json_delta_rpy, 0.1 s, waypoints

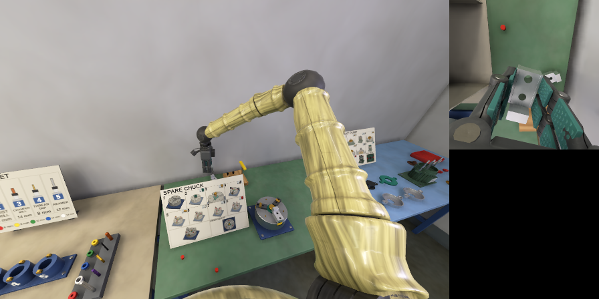R 810 -216 222, 1 0 -100, 91 -40 1, 33. Base. Camera 132 -36 832, 76 -33 -57, -40 -92 0

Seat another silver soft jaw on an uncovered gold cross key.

{"arm": {"position": {"x": -28.2, "y": -56.8, "z": -0.5}, "rotation": {"roll": -0.2, "pitch": 0.7, "yaw": -3.0}, "grip": 0.21}, "base": {"forward": -0.1, "left": 0.1, "turn_left": 0.0}}
